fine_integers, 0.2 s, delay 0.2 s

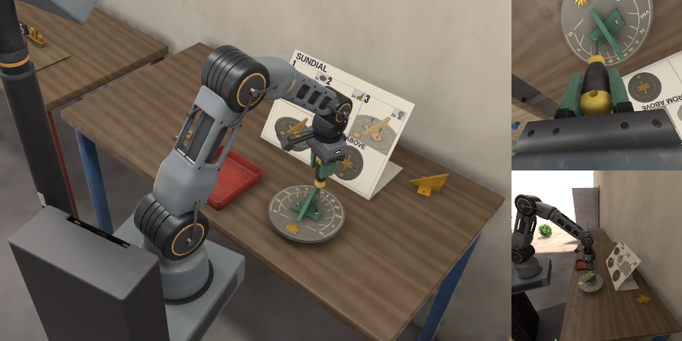R 475 -159 1059, 0 0 -100, 58 82 0, 31. Base. Camera -531 -476 1982, 66 33 -67, 47 -88 3
47453,-15931,105855,9549,29914,73,3140,0,0,0

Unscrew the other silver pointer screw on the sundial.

47627,-15914,106363,19777,24416,24,67,3,0,-4
